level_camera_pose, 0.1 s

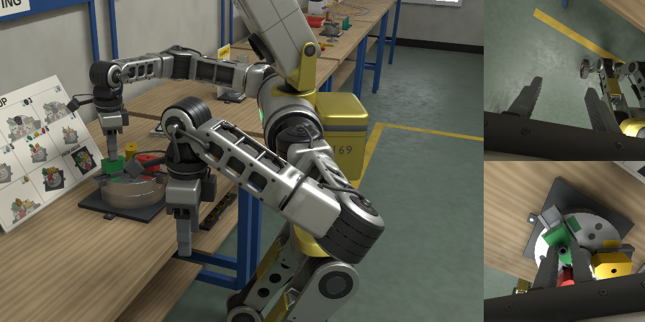R -317 581 1262, 0 100 -1, -33 1 94, 19. L -78 504 768, 0 100 0, 10 0 100, 62. Base. Camera 725, 1 43 90, 100 -2 0
R421645566500600499467501594019 L481626442500600500510500600062 B500500500

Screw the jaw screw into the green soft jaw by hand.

R421645566500600500439501580000
